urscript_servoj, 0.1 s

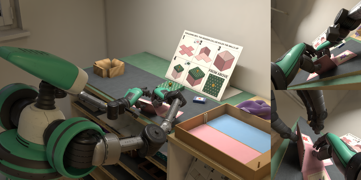R joints 89 12 -59 45 116 -51 -63, 724 55 33, 18 50 -84, 27 80 54, 8, tips 15 36 123, 21 59 125, 4 59 125, -12 60 122, -28 62 110. L joints 99 29 -94 112 -8 -93 95, 637 34 87, 78 12 -61, -61 -9 -79, 38, tips 15 -22 124, 21 -74 125, 4 -74 125, -12 -72 122, -28 -74 110. Torso joints 130. Base. Camera -475 -1084 872, 62 66 -42, 72 -69 -2
servoj([1.5539, 0.2104, -1.0265, 0.7931, 2.0168, -0.8877, -1.1017]) # right
rq_move(234) # right
set_thumb([0.015, 0.036, 0.123]) # right
set_index([0.021, 0.059, 0.125]) # right
set_middle([0.004, 0.059, 0.125]) # right
set_ring([-0.012, 0.060, 0.122]) # right
set_little([-0.028, 0.062, 0.110]) # right
servoj([1.7312, 0.5029, -1.6483, 1.9587, -0.1338, -1.6199, 1.6528]) # left
rq_move(155) # left
set_thumb([0.015, -0.022, 0.124]) # left
set_index([0.021, -0.074, 0.125]) # left
set_middle([0.004, -0.074, 0.125]) # left
set_ring([-0.012, -0.072, 0.122]) # left
set_little([-0.028, -0.074, 0.110]) # left
set_torso([0.130])
set_base([0.000, 0.000, 0.0000])

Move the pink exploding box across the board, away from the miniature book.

servoj([1.5469, 0.2068, -1.0285, 0.7798, 2.0150, -0.8923, -1.1121]) # right
rq_move(165) # right
set_thumb([0.017, 0.010, 0.126]) # right
set_index([0.021, 0.060, 0.125]) # right
servoj([1.6967, 0.4956, -1.6700, 1.9794, -0.1755, -1.6546, 1.6721]) # left
rq_move(184) # left
set_thumb([0.016, -0.030, 0.123]) # left
set_index([0.021, -0.069, 0.125]) # left
set_middle([0.004, -0.072, 0.125]) # left
set_ring([-0.012, -0.068, 0.122]) # left
set_little([-0.028, -0.071, 0.110]) # left
set_base([0.000, 0.000, -0.0001])
